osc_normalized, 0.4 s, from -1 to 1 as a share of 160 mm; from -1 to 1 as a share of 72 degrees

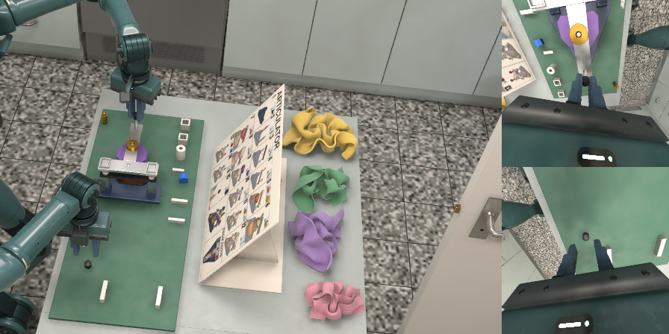R 391 -219 73, 0 0 -100, 100 1 0, 32. L 449 127 167, 0 0 -100, -94 34 0, 13. Base. Camera 672 -1226 1543, 4 66 -75, 99 6 10

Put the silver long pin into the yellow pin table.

[0.000, 0.000, 0.000, 0.000, 0.000, 0.000, 0.42, 0.001, -0.001, -0.135, 0.000, 0.000, 0.000, 1.00, 0.000, 0.000, 0.000]
